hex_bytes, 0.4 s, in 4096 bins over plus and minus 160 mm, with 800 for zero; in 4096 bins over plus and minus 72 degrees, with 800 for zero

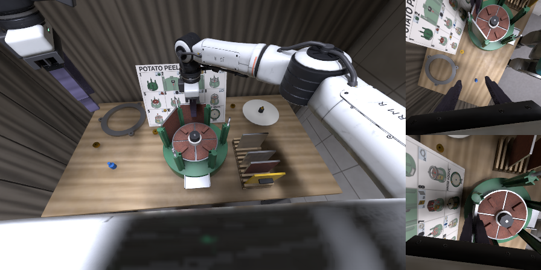R -40 435 410, 0 100 0, 8 0 -100, 7. L -312 252 294, 0 100 0, 56 0 -83, 70. Base. Head -3 56. Camera 597, 0 83 56, 100 0 0

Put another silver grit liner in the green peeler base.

7FF80A829800800800DC4800800800800800800743800800800800800
